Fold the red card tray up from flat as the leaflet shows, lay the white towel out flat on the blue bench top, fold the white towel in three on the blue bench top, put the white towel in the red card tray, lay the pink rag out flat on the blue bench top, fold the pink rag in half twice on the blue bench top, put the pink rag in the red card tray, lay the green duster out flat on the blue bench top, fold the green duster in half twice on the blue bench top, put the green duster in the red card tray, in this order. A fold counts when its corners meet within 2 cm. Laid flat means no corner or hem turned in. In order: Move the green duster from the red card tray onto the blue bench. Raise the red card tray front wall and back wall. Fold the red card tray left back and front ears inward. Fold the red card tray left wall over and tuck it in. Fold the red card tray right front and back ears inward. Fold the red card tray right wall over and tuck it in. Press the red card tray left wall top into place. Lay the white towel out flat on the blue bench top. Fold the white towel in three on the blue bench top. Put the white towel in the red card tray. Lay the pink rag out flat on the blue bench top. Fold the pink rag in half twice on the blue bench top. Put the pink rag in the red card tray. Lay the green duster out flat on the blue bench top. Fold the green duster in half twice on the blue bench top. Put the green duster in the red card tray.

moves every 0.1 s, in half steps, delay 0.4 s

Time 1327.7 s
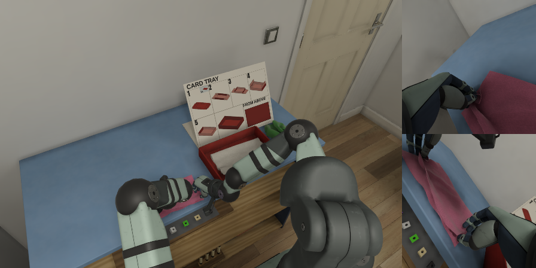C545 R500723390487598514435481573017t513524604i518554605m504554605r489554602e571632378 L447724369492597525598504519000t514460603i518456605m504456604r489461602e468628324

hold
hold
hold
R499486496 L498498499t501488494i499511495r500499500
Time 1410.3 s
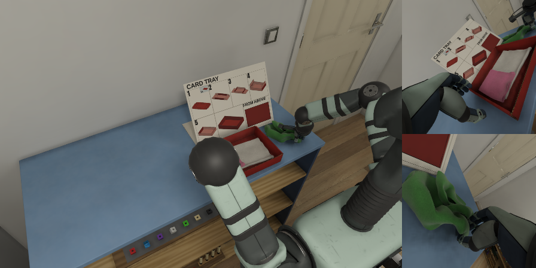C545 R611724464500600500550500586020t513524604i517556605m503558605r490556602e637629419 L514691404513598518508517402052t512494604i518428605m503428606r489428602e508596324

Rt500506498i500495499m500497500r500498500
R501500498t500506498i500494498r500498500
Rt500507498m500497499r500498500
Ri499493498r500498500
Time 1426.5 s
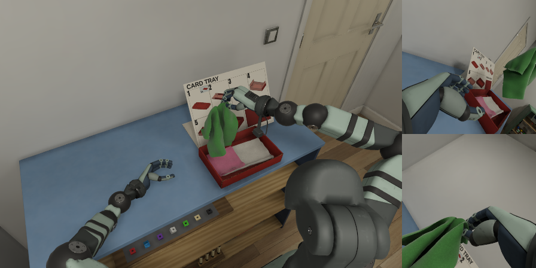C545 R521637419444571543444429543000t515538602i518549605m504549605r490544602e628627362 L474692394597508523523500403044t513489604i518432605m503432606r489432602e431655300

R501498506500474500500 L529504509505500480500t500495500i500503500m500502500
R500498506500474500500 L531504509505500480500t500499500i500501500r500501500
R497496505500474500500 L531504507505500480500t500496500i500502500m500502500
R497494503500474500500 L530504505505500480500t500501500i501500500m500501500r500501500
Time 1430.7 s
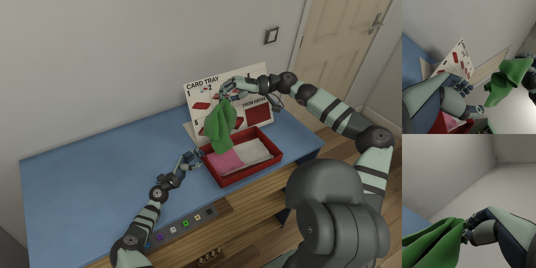C545 R519635423429570500430429500000t515538602i518549605m504549605r490544602e617631371 L502689407592462505506500400038t513486605i517435605m503435606r489435603e455685317

L530488497
L531490499t500499500
L526488498
L523488494m500501500r500501500
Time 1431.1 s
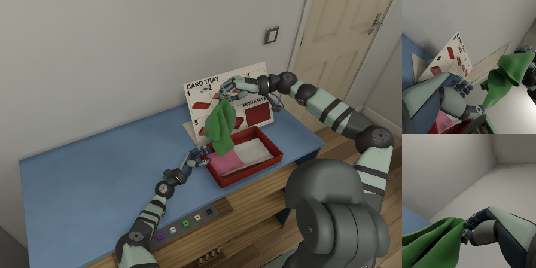C545 R519636423429570500430429500000t515538602i518549605m504549605r490544602e617631371 L509687408593463504505500400038t513486605i517435605m503435606r489435603e456682319

L521490495i500501500
L521490495t500499500m500502500
L520488497t500495500i500503500
L518490498t500499500i500501500
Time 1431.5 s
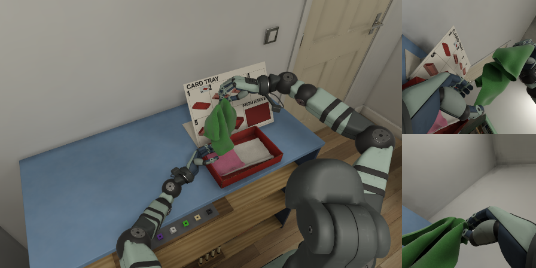C545 R519636423429570500430429500000t515538602i518549605m504549605r490544602e617631371 L515685408593463505505500400038t513486605i517435605m503435606r489435603e457680321

L510492498
hold
L499498496
hold
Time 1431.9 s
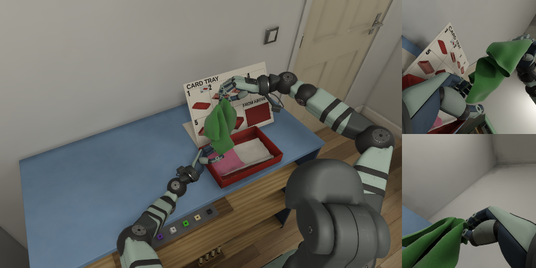C545 R519636423429570500430429500000t515538602i518549605m504549605r490544602e617631371 L519683408593463505505500400033t513483605i517437605m503437606r489436603e458678322

hold
hold
hold
hold
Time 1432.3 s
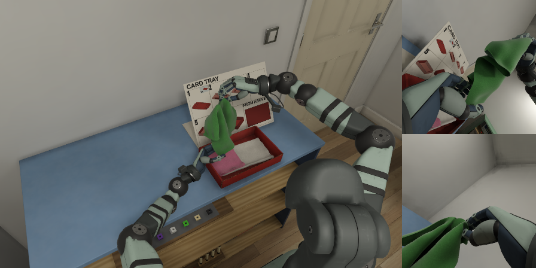C545 R519636423429570500430429500000t515538602i518549605m504549605r490544602e617631371 L520683409593463505505500400035t513484605i517437605m503437606r489436603e458678322

hold
hold
hold
hold
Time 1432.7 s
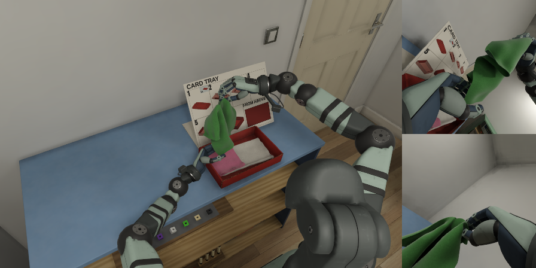C545 R519636423429570500430429500000t515538602i518549605m504549605r490544602e617631371 L520683409593463505505500400035t513484605i517437605m503437606r489436603e458678322

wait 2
Lt500497500i500503500m500503500r500504500
Lt500496499m500502499
Lt500499500i500501500m500501500r500501500
Lt500499500i500501500m500501500r500501500
Lt500495499i500504499m500502499r500504500
Lt499500500i500501500m500501500r500502500
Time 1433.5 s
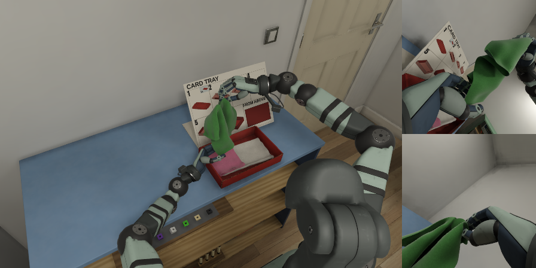C545 R519636423429570500430429500000t515538602i518549605m504549605r490544602e617631371 L520683409593463505505500400031t513483604i517439605m503439605r490438603e458678322

Lt500497500i500504500m500504500r500504500
Lt500498500i500501500m500501500
Lt501489498i500506499m500503499
Lt500499500i500501500m500502500
Lt500499500i500501500m500501500
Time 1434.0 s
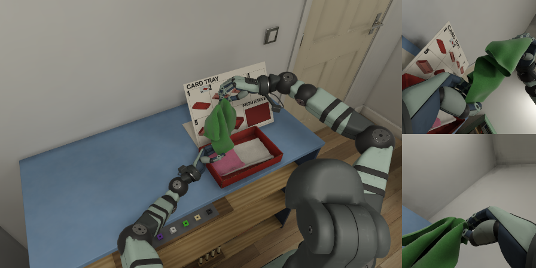C545 R519636423429570500430429500000t515538602i518549605m504549605r490544602e617631371 L520683409593463505505500400026t513480604i517441605m503441605r490441603e458678322

Lt500494499i500504499m500503500r500505500
Lt500501501i500501501m500501501r500503500
Lt500503501i500499501m500499501r500503500
Lt500498500i500501500m500501500r500503500
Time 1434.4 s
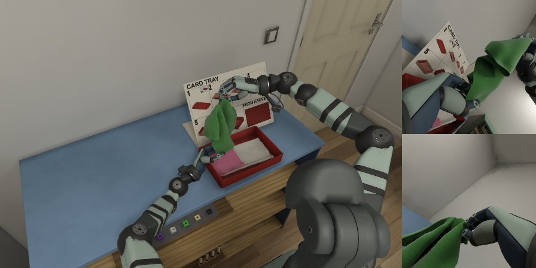C545 R519636423429570500430429500000t515538602i518549605m504549605r490544602e617631371 L520683409593463505505500400019t513475604i517445605m503443605r490443603e458678322

Lt500501501i500502500r500500499
Lt500497499i500503499r500501500
Lt500491497i500506498m500504499r500503500
Lt499498500i500502500m500502500r500503500
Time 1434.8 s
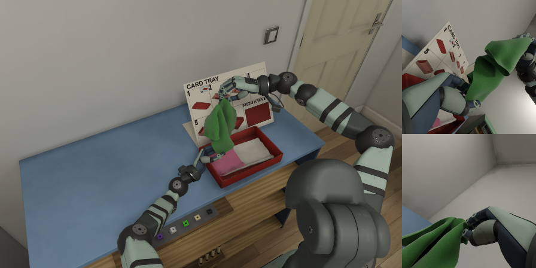C545 R519636423429570500430429500000t515538602i518549605m504549605r490544602e617631371 L520683409593463505505500400018t513475604i517446605m503444606r490447603e458678322

Lt499499501i500502501m500504500
Lt500504501i500497501m500499500r500502500
Lt501493498i500503499m500503499r500503500
Lt500499500i500501500m500502500r500499500
Lt500496499i500503499m500501500r500499500
